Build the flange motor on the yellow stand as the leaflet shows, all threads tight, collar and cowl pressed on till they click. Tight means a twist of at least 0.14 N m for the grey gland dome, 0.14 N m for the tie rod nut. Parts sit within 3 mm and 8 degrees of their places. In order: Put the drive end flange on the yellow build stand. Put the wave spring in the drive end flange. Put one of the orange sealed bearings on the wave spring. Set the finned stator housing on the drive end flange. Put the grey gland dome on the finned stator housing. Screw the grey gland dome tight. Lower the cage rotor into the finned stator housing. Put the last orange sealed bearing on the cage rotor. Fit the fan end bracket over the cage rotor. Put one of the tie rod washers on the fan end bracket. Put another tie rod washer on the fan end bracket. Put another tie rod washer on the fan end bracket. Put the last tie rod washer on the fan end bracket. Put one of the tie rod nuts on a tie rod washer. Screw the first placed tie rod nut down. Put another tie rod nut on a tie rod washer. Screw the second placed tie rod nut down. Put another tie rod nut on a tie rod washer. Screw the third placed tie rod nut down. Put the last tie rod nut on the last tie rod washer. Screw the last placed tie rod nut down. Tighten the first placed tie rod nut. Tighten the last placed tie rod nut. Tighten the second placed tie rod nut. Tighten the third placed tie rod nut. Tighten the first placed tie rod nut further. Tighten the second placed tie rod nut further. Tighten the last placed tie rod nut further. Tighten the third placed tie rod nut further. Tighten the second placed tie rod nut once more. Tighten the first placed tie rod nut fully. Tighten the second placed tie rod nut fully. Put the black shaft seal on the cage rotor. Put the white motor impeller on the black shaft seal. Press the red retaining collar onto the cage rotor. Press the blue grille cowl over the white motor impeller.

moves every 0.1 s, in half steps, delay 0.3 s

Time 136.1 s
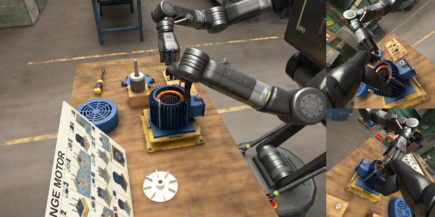C539 R510621455505598483522482404020t515522624i515572625m507544574r490540566l479539559e560600529 L516617422496597524517524405096t515511624i521398626m504395625r488395621l472397603e589601373

Rt520561457i509546475m499599515r493595532l483562537
Rt492551461i508526481m501582482r494589502l481578511 Li500496499
Rt489527478i504514487m502545474r498551482l487558490 Li500493498
Rt494509493i502498501m502522484l497523488 Li500493498m499492499
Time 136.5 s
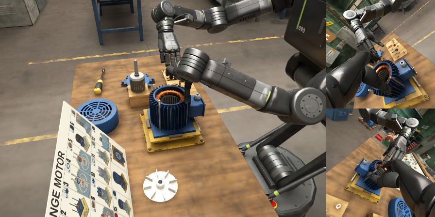C539 R510621455505598483522482404024t563554612i518616619m503571621r489549602l478540578e560600529 L516617422496597524517524405096t515511624i521400626m504395625r488395621l472397603e589601373

Rt502493507i499457520m501494501r500501499l500503497 L503504512i500493498m499488499r500496499
Rt497482518i497412505m501438502r504452512l502481510 Li500493498m499486499r499495499
Rt486473523i497410463m502412466r508409488l511438507 Li500495498m499485498r498495499
Rt473472519i498447447m502428439r508415450l517423475 Li500501500m499489497
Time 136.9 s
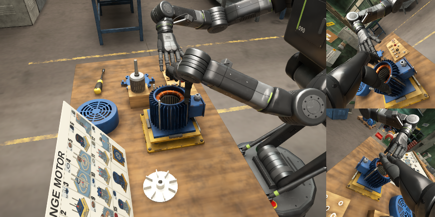C539 R509622457506599484520484404020t561602574i524641599m503633620r482632609l460617591e561600530 L516616421495597525518525405093t515510624i521400626m505405626r488399622l472397603e590601372

Rt479481510i499486461r504454443l514445453 Li500502501m500501500r500500501
Rt487490504i499500487m500497474 Lm500505501r500501500
R503496501t497497500i500500495m500500493l503499485
Rt499498500r500501494l501501495 Lr500501500
